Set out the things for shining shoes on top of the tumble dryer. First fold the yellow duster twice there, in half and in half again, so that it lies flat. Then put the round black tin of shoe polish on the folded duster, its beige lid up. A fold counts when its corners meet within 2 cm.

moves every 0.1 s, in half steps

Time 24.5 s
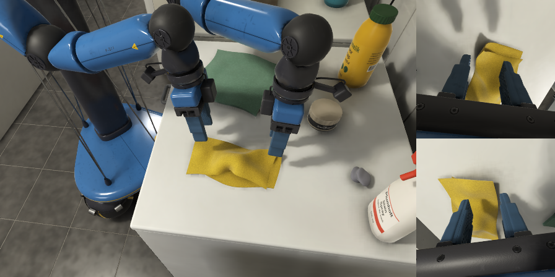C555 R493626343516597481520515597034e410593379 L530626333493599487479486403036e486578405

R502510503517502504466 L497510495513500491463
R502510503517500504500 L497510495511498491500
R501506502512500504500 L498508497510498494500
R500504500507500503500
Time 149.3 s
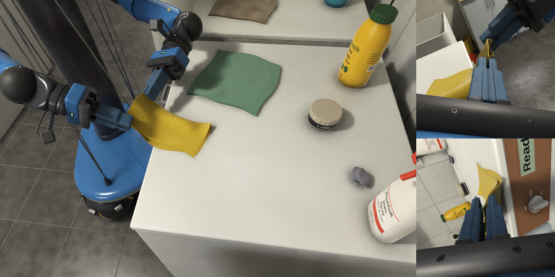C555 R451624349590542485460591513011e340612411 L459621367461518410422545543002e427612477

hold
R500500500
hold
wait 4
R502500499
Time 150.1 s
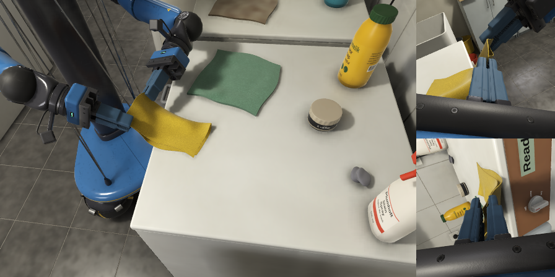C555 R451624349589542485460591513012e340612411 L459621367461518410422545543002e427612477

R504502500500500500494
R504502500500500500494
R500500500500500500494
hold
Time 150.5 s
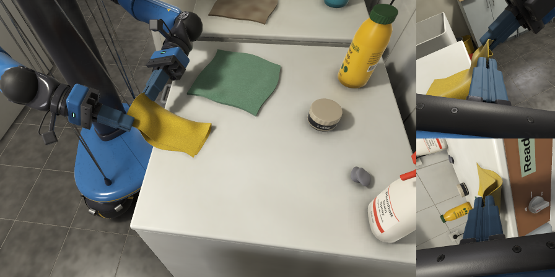C555 R452624349589542485460591513003e341613410 L459621367461518410422545543002e427612477

R500500500
hold
hold
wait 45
R504494500504500510500 L505494497498498508500
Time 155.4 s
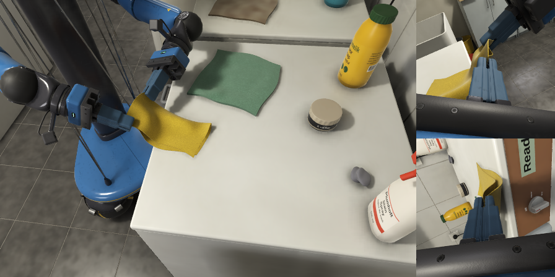C555 R452624349589543485459590514003e341613410 L459621366461517410422545543002e427612477

R508490497507500519500 L511490495499496517500
R511486495508500523500 L516490495500492522500
R513486494510500527500 L516490492500490526500
R516486495511500529500 L518490491501488528500
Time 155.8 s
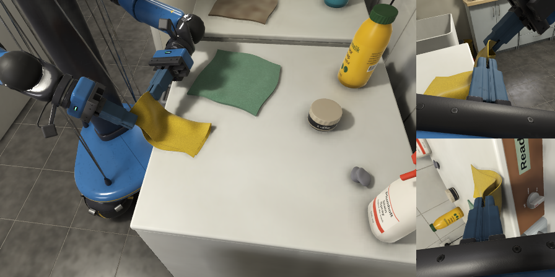C555 R454621348581557488445582519003e348614403 L462619365463511408414532538002e427613476

R517486494512500530500 L521490492504486528500
R519488493513500532500 L522490490505486530500
R521488492513500532500 L524492489508484531500
R523488492512498530500 L526494488511480531500
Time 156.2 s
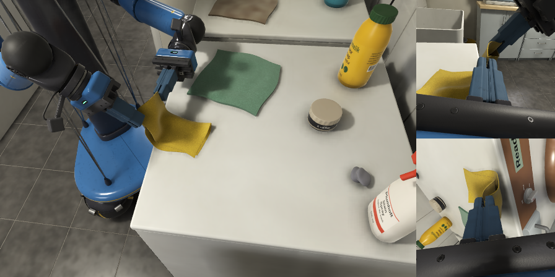C555 R458619346566575494428565526003e364614391 L467617363471508405405510529002e428613476

R525490491512498530500 L526494488512476533500
R525492491511498529500 L526496488514476534500
R525492491510500527500 L526498488519476533500
R527494490510500522500 L527500487523478535500
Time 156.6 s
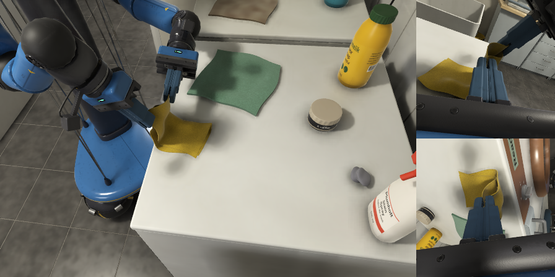C555 R465617344546589502415543530003e380609381 L474617360487515402403480509002e428612477

R529498489507500519500 L529502489524478537500
R527502490506500517500 L529506489523480535500
R527504490506500517500 L527508490524480534500
R525506491505500516500 L525508491524484534500
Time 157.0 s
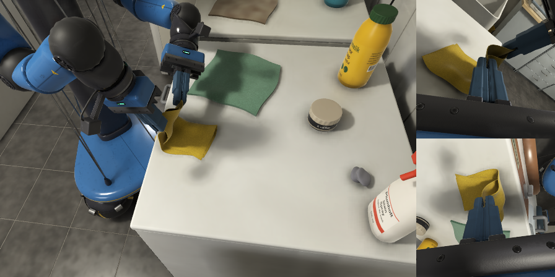C555 R471618342533594507410530532003e392604375 L480618357495530405412454490002e431613474

R523506492504500514500 L523510492523486533500
R523508492503500512500 L522510493521488529500
R521510492504500510500 L519512493520490528500
R515510493504500510500 L516512495519492526500
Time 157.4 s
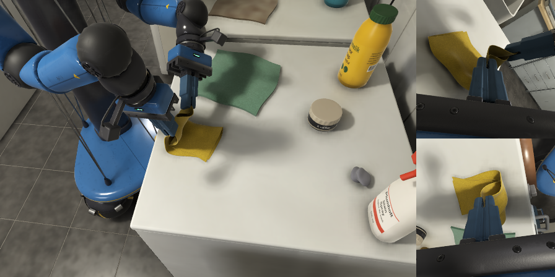C555 R476620340525596510408520533003e399599371 L484621356494543410425439476002e436614468

R511508495503500508500 L514510496517492523500
R507506496 L508506497510494512500
hold
R498498501500500500500
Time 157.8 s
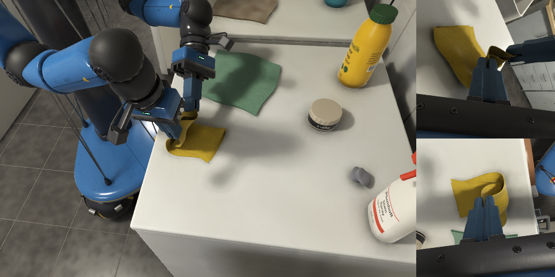C555 R478621340522597511407517533003e402597370 L485622355493548413431434470002e439615465

hold
hold
R505502497501500502500 L506502498504498507500
R512506492502500506500 L514504496509496513500
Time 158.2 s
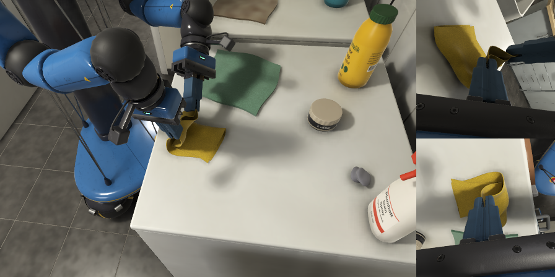C555 R478621340521597511407516533003e402596370 L486622355492549413433433468002e439615464

R518508491503500508500 L519506493512494519500
R521508489504500510500 L522506493514494522500
R521510489504500510500 L523510492514494522500
R522512490504498510500 L525512491514494522500
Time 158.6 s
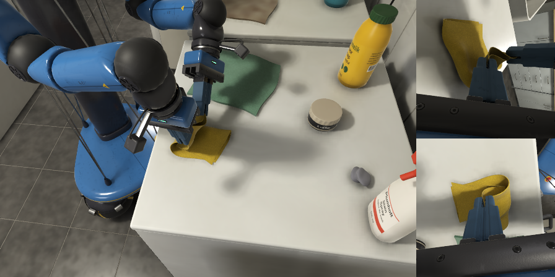C555 R483624337514598514406508533003e408591367 L491624353487555418446426459002e445614458

R522514490504498510500 L523514492512494523500
R521516489504500510500 L523514492511496521500
R519518488501500509500 L523516492512496519500
R515518490501500509500 L520518494512496519500
